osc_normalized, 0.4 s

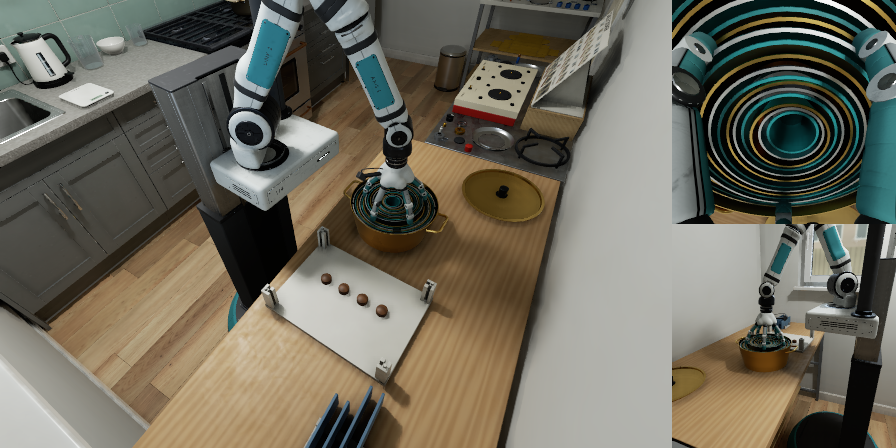R 368 213 113, 3 3 -100, 15 99 4, 158, tips 0 -90 146, 87 -30 144, 57 76 143, -56 76 143, -87 -30 145. Base. Camera 706 -472 835, -43 52 -74, 79 61 -3

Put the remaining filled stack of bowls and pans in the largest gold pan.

[0.003, 0.002, 0.003, 0.000, 0.000, 0.000, -1.00, 0.000, -0.152, -0.043, 0.187, -0.049, -0.046, 0.106, 0.156, -0.065, -0.105, 0.149, -0.058, -0.168, -0.045, -0.046, 0.000, 0.000, 0.000]
